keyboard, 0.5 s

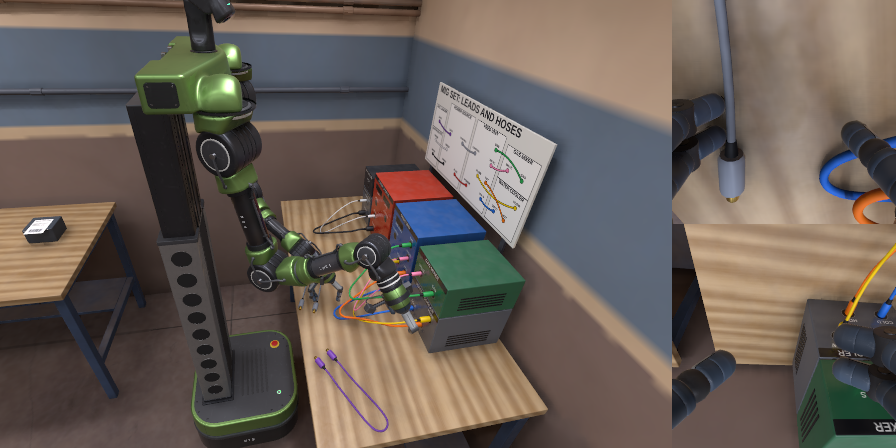R 217 750 651, 34 93 14, -38 0 92, 59, tips 0 -39 137, 12 38 138, -12 37 138. L 7 1036 1002, 11 99 -3, 98 -12 -17, 75, tips 0 47 146, 12 -46 147, -12 -46 147. Base. Camera 1061, 2 56 83, 100 -4 0

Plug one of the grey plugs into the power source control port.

R> x1 L> a7 r14 s2 k1 j1 x7 thumb 0 -4 -3 index 0 3 -3 middle 0 4 -3
